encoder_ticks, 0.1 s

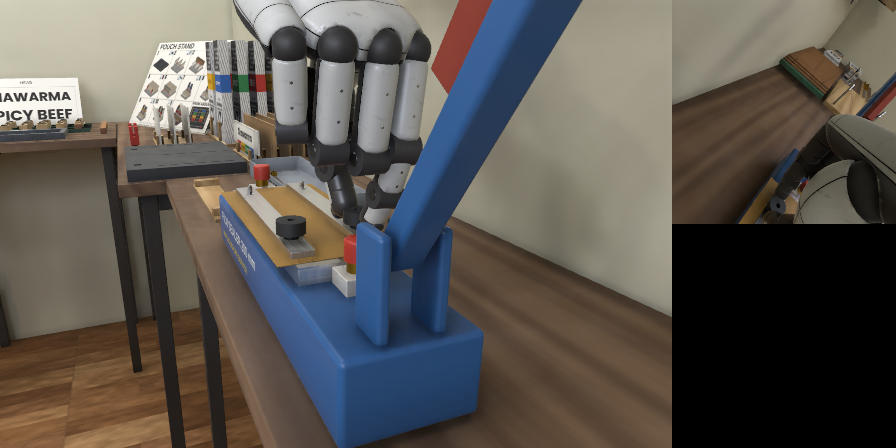R joints 5 2 94 -63 89 55, 571 -168 103, 2 1 -100, 19 -98 0, 6, tips 23 47 176, 22 85 178, 10 64 89, -14 61 80, -31 60 72. Torso joints 204. Base. Camera 411 -507 205, 37 88 -31, 92 -39 0
2108,2066,3120,1336,3061,2674,6,23,47,176,22,85,178,10,64,89,-14,61,80,-31,60,72,204,0,0,2048

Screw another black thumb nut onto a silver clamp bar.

2096,2097,3085,1296,3138,2695,0,24,55,174,23,75,175,9,64,90,-15,61,80,-31,60,72,204,0,0,2048
